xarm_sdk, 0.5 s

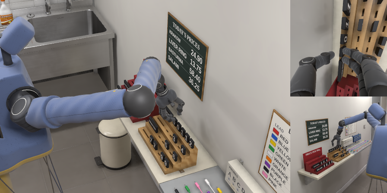R 781 -303 179, 42 -3 -91, -91 7 -42, 22, tips 0 -23 177, 15 21 178, -15 21 178. Base. Camera -110 -1680 1449, 38 72 -58, 89 -46 1
arm.set_servo_cartesian([781.0, -302.7, 179.4, -155.4, 0.1, -94.6])
arm.set_gripper_position(124)
arm.move_thumb(0.0, -23.4, 176.8)
arm.move_index(15.2, 21.1, 178.0)
arm.move_middle(-15.2, 21.4, 178.2)
base.move(0.0, 0.0, 0.0)

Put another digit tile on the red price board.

arm.set_servo_cartesian([781.4, -302.6, 150.0, -155.4, 0.2, -94.4])
arm.set_gripper_position(126)
arm.move_thumb(0.0, -23.7, 176.6)
arm.move_index(15.2, 20.8, 178.1)
arm.move_middle(-15.2, 21.3, 178.2)
base.move(0.1, 0.1, 0.0)
